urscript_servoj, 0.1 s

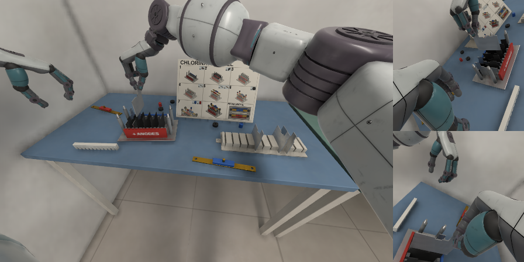R joints 135 -9 -84 64 119 -58 -28, 659 451 216, -7 13 -99, -13 98 14, 0, tips 21 50 152, 25 65 155, 9 56 78. L joints 21 65 62 110 87 -103 -13, 471 662 208, 0 0 -100, -97 26 0, 50, tips 22 -23 153, 30 -93 154, 6 -93 154. Torso joints 287. Camera 255 32 425, 71 28 -65, 37 -93 0
servoj([2.3621, -0.1640, -1.4700, 1.1122, 2.0745, -1.0163, -0.4815]) # right
rq_move(255) # right
set_thumb([0.021, 0.050, 0.152]) # right
set_index([0.025, 0.065, 0.155]) # right
set_middle([0.009, 0.056, 0.078]) # right
servoj([0.3737, 1.1335, 1.0802, 1.9196, 1.5213, -1.8009, -0.2196]) # left
rq_move(148) # left
set_thumb([0.022, -0.023, 0.153]) # left
set_index([0.030, -0.093, 0.154]) # left
set_middle([0.006, -0.093, 0.154]) # left
set_torso([0.287])

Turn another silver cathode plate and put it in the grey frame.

servoj([2.3703, -0.1633, -1.4694, 1.1140, 2.0771, -1.0206, -0.4760]) # right
set_thumb([0.029, 0.080, 0.138]) # right
set_index([0.031, 0.034, 0.139]) # right
servoj([0.3778, 1.1383, 1.0862, 1.9182, 1.5280, -1.8074, -0.2148]) # left
rq_move(147) # left
set_thumb([0.022, -0.022, 0.153]) # left
set_index([0.030, -0.092, 0.155]) # left
set_torso([0.281])
